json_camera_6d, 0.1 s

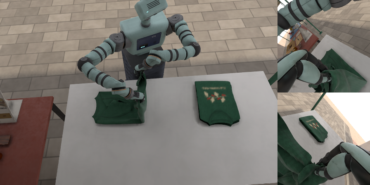R 6 52 1124, 8 49 87, 100 -2 -8, 1, tips 14 27 105, 18 40 105, 7 41 107. L 11 -120 1221, 8 50 86, 100 -3 -8, 0, tips 12 -30 106, 17 -43 106, 3 -43 104. Base. Camera 1284, -4 -50 -87
{"right": {"position": [0.006, 0.052, 1.124], "rotation": [0.021, -0.870, 0.493, 0.997, -0.020, -0.078], "gripper": 0.001, "thumb": [0.014, 0.027, 0.105], "index": [0.018, 0.040, 0.105], "middle": [0.007, 0.041, 0.107]}, "left": {"position": [0.011, -0.120, 1.221], "rotation": [0.017, -0.865, 0.501, 0.996, -0.028, -0.082], "gripper": 0.000, "thumb": [0.012, -0.030, 0.106], "index": [0.017, -0.043, 0.106], "middle": [0.003, -0.043, 0.104]}, "base": [0.000, 0.000, 0.000]}

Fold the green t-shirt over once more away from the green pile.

{"right": {"position": [0.022, 0.050, 1.124], "rotation": [0.025, -0.868, 0.497, 0.996, -0.020, -0.085], "gripper": 0.000, "thumb": [0.015, 0.052, 0.096], "index": [0.016, 0.026, 0.098], "middle": [0.004, 0.031, 0.102]}, "left": {"position": [0.026, -0.122, 1.220], "rotation": [0.022, -0.868, 0.496, 0.996, -0.024, -0.085], "gripper": 0.000, "thumb": [0.015, -0.056, 0.095], "index": [0.016, -0.026, 0.098], "middle": [0.003, -0.038, 0.102]}, "base": [-0.004, -0.013, 0.003]}
